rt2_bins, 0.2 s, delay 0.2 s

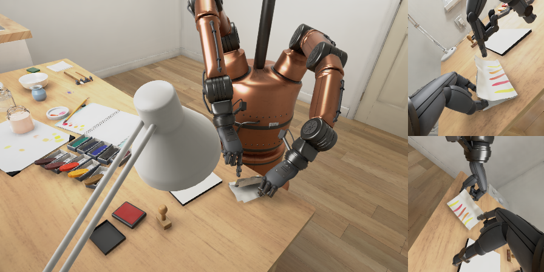R 580 -184 63, -10 -4 -99, 92 38 -11, 61, tips 13 -11 103, 12 89 104, 5 37 62, -8 33 55. L 648 -88 13, -14 -16 -98, -64 76 -4, 9, tips 14 -24 105, 13 -55 106, 5 -36 62, -8 -34 55. Camera 1192 -293 594, -81 3 -58, 2 100 3

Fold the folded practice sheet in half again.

0 135 130 123 128 128 128 63 128 128 128 128 128 128 128 128 128 128 128 128 128 128 128 128 128 128 227 127 128 128 128 128 128 128 128 128 128 128 128
